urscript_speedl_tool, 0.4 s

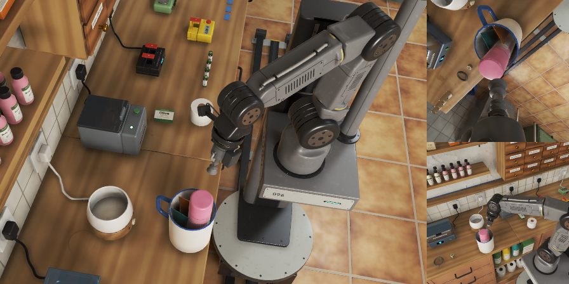R 74 885 566, -21 96 -19, 68 28 68, 40. Camera 1169, 7 80 59, 100 -9 0

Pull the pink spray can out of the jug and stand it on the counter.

speedl(in_tool([-0.033, -0.033, 0.034, 0.00, 0.00, -0.09]), a=5)
rq_move(0)
